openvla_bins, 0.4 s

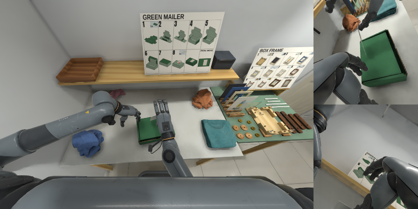R 5 28 560, -18 -50 85, -8 -85 -52, 77, tips 17 -1 124, 28 92 125, 6 92 125, -17 92 121. L -153 102 611, -12 70 71, -84 31 -45, 75, tips 17 -1 124, 28 -92 125, 6 -92 125, -17 -92 121. Base. Head 0 53. Camera 714, 0 -60 -80

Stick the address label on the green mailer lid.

129 126 137 128 138 141 202 128 129 128 128 128 128 128 128 128 128 128 128 128 128 128 128 128 128 199 128 128 128 128 128 128 128 128 128 128 128 128 128 128 128 128 128
